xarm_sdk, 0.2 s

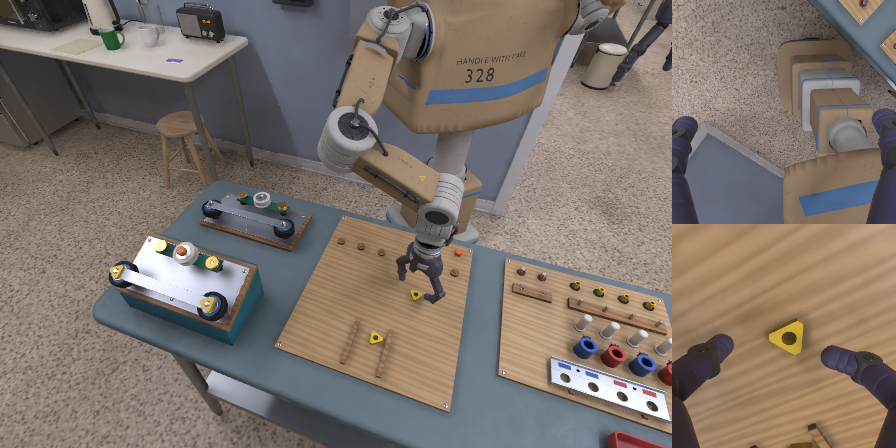R 354 -314 917, -1 0 -100, 96 27 -1, 63, tips 0 -46 146, 0 33 135. L 282 201 1341, 0 0 -100, 0 -100 0, 126, tips 0 75 146, 0 -74 147. Base. Camera 753 -684 1653, -65 26 -71, 37 93 0
right.set_servo_cartesian([353.5, -313.8, 916.9, -179.6, -0.2, 105.9])
right.set_gripper_position(423)
right.move_thumb(0.0, -45.9, 145.9)
right.move_index(0.0, 33.5, 134.6)
left.set_servo_cartesian([282.3, 200.9, 1341.4, 180.0, 0.1, 0.1])
left.set_gripper_position(850)
left.move_thumb(0.0, 74.6, 146.0)
left.move_index(0.0, -74.0, 146.6)
base.move(0.0, 0.0, 0.0)

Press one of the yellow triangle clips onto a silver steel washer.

right.set_servo_cartesian([354.1, -313.1, 913.3, -179.8, -0.2, 105.8])
right.set_gripper_position(347)
right.move_thumb(0.0, -37.9, 136.9)
right.move_index(0.0, 30.5, 130.6)
left.set_servo_cartesian([282.4, 201.0, 1341.3, 180.0, 0.1, 0.1])
base.move(0.1, 0.1, 0.0)
